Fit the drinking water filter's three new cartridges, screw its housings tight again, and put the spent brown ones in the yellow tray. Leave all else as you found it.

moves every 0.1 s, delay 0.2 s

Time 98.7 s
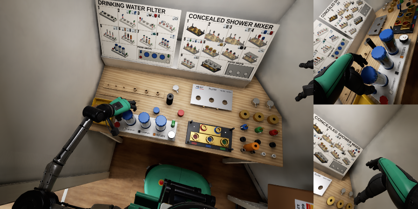C571 R621638320505598520524479595096t515488623i521606624m504606625r487607622l472604602e642601206 L460711311501600499437500422067t515494624i524412626m507412625r490460566l478461559e409650219

Re499498499 L500499499501458501500
L500499500500456501500e502501510
L501498501501454501500
L501501500500449501500
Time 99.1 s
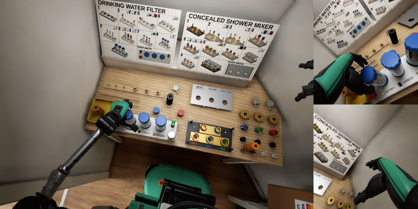C571 R621638320505598520524479595096t515488623i521606624m504606625r487607622l472604602e641601206 L460711311501600500504500400067t515494624i524412626m507412625r490460566l478461559e409649218

L500499501500444501500
L500500501500441501500e518493558
L500500500500440501500
L500499500499440502500e529490556
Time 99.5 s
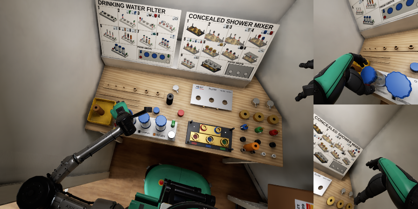C571 R621638320505598520524479595096t515488623i521606624m504606625r487607622l472604602e641601206 L461711310502600501569500428067t515494624i524412626m507412625r490460566l478461559e414649237

L500500499498441502500
L500498500499451502500
L501499499499464501500
L500499499499479500500
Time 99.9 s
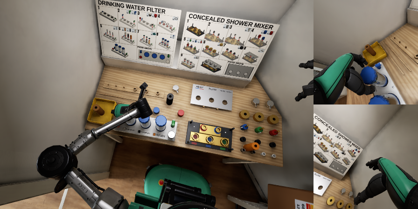C571 R621639320505598520524479595096t515488623i521606624m504606625r487607622l472604602e641601206 L461711310500600501600500502067t515494624i524412626m507412625r490460566l478461559e424646256

L500499500499492500500
hold
hold
L500500500500501500500t500498500i500501500m500502500
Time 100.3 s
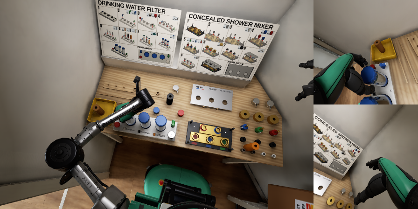C571 R621638320505598520524479595096t515488623i521606624m504606625r487607622l472604602e641601206 L461711310499600500598501521067t515494624i524412626m507412625r490460566l478461559e427647259

L500500500500502500500t500493500i500506500m500507500
L500500499500505500500t500488500i500511500m500512500
L500500499500510500500t500488500i500511500m500512500
L500500500500519500500t500490500i500511500m500505500
L500500501500529500500t501486498i499505499m500507498r500500499l501500499
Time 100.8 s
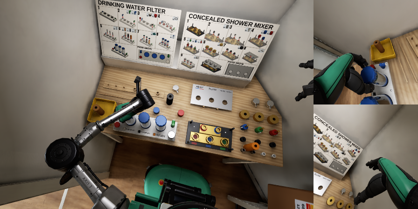C571 R621638320505598520524479595096t515488623i521606624m504606625r487607622l472604602e641601206 L461711310499600500599501515051t515487624i524420626m506420626r490460566l478461559e426647257

L500500501500543500500t502470493i498512498m499514496r500500497l501500497
L500500501500554500500t504457485i497519495m499521492
L500500500500559500500t504458486m500521493r500500497l501500497
L499500500501560500500t504456485i498523495m500524493r500500497
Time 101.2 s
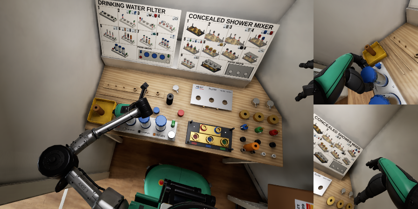C571 R621638320505598520524479595096t515488623i521606624m504606625r487607622l472604602e641601206 L461711310500600500593500464048t515485624i524422626m505421625r490460564l479461557e418647247

L499500501501559499500l501499498
L499500501500557499500r500500497l500500498e487505448
L500500501501552499500
L499500501501547499500t503458486i498520495m501521493r500499497l500500498
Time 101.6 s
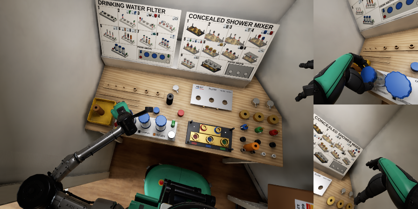C571 R621638320505598520524479595096t515488623i521606624m504606625r487607622l472604602e641601206 L461711311500600500532500405047t515485625i524423625m505423625r490460561l479460555e410649224

L499500500500544499500t502461488i498518496m501519494l500499498
L499500501500543499500t502462488r500499498
L500500501500542499500t502463489m500519494r500499498l500499499
L500500501500542499500i498517496m500518494l500499499
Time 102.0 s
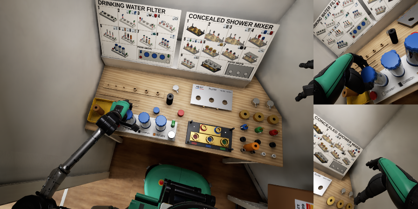C571 R621638320505598520524479595096t515488623i521606624m504606625r487607622l472604602e641601206 L461711311499600500463500407047t515485625i524423625m506423625r490459558l479460552e409649217

L499500501500544499500
L500501501499547499500t501463489r499498499
L500501501499552499500t501462488i498518496m500519494
L500501501499557499500t501460487i497519496m500520494
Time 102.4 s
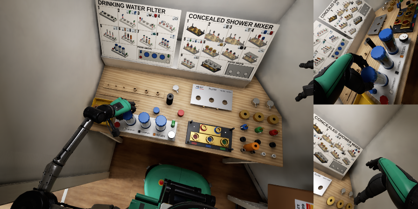C571 R621638320505598520524479595096t515488623i521606624m504606625r487607622l472604602e641601206 L461711311499600501410500456047t516485625i525423625m506423625r490458556l478459551e410649226

L500500501499560499500e520495552
L501500501499560500500t501460487i497520496
L501500501499560500500m500521493e529492550
L501500500499560500500
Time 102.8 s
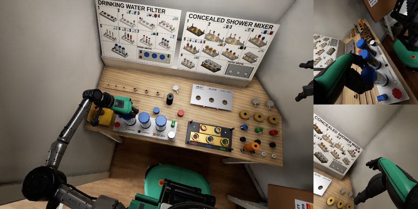C571 R621638320505598520524479595096t515488623i521606624m504606625r487607622l472604602e641600206 L461711311500600501404500529047t515484624i524422625m506422625r490457556l478459551e418647245

L501500501499561501500
L501500501499560502500e527496530
L501500500499549501500
L501500500499536501500
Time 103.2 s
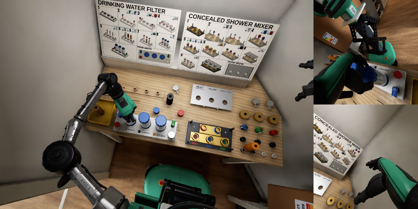C571 R621638320505598520524479595096t515488623i521606624m504606625r487607622l472604602e641601206 L461711311501600500463500593047t515484624i524422625m506422625r490457556l478459551e429645261

L501500501499521501500
hold
hold
hold
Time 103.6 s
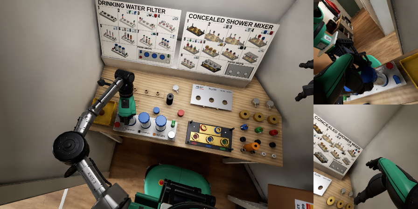C571 R621638320505598520524479595096t515488623i521606624m504606625r487607622l472604602e641601206 L461711311500600499507501600047t515484624i524422625m506422625r490457556l478459551e432645264

L501500500t501475495i499512498m500513497
L501500500500499500500t500496500i500502500m500502500
L501500500500495500500t500501500i500499500m500499500
L501500500500490500500t500501500i499499500m500499500
L501500501500481500500t500501500i499498500m500498500
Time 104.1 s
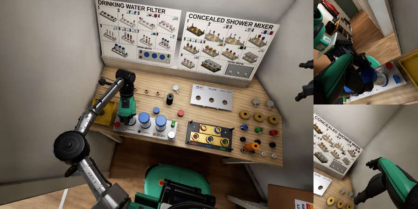C571 R621638320505598520524479595096t515488623i521606624m504606625r487607622l472604602e641601206 L461711311500600499504501600050t515486625i525421625m506421626r490457556l478459551e432645264

L501500500500471500500t500502500i499498500m500498500e493500494
L501500500500457500500t500507500i499493500m500493500r500502502l500501502
L500499500500446500500t500508500i500490500m500491500r500501504l500501503
L499499499500441500500i500494500m501495500r500502507l501503504
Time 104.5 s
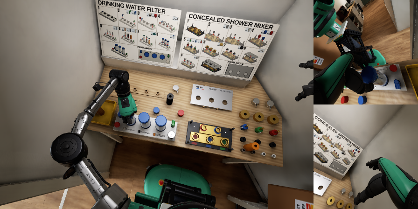C571 R621639320505598520524479595096t515488623i521606624m504606625r487607622l472604602e641601206 L462711311500600499462500593057t515489625i524417625m506417626r490457556l478459551e429646260

L499500498500440499500t500502500i500500499l501501505
L499500499501440499500i500502500m500501500r500500504
L500499499501439499500t501499500r500500502l500499503
L500499499500439499500r500500502l500500502
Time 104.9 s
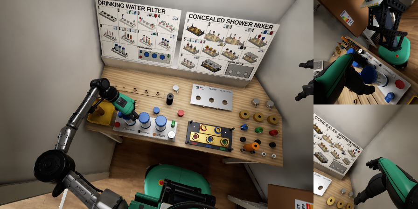C571 R621638320505598520524479595096t515488623i521606624m504606625r487607622l472604602e641601206 L461712311500600499405500530068t514495625i524412625m506412626r490459563l479461557e417648244

L500499499501441500500e484504450
L500499500501447500500r500500501
Re501501500 L500498500501452499500r500501501l501500501e493504466
L500498500501456499500
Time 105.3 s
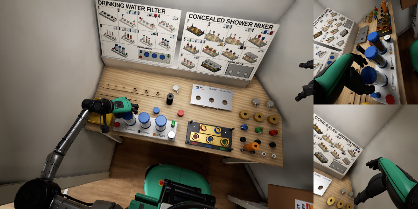C571 R621639320505598520524479595096t515488623i521606624m504606625r487607622l472604602e641601206 L461712311500600499415499447067t515494625i524412626m506412626r490459565l478461559e410649224

L501499500501458500500
L500501499500459501500
L500500500501458501500
Re500500501 L500499500501456501500e501503509
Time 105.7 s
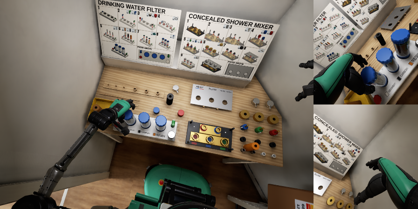C571 R621638320505598520524479595096t515488623i521606624m504606625r487607622l472604602e642601206 L461711311501600499463500407067t515494625i524412626m506412626r490460566l479461560e409649217

L500499501501454501500
L499499501500449501500
L499500500500443501500
L500500501500440501500
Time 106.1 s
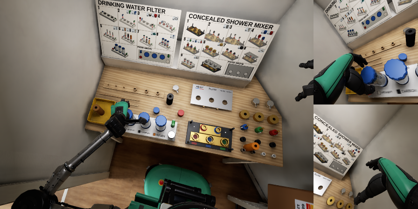C571 R621638320505598520524479595096t515488623i521606624m504606625r487607622l472604602e642601206 L460711311501600500541500409067t515494625i524412626m506412626r490460566l479461560e410649225

L500500501499440502500
L500500500499440502500e528494555
L500499499499441501500
L500498499499450502500
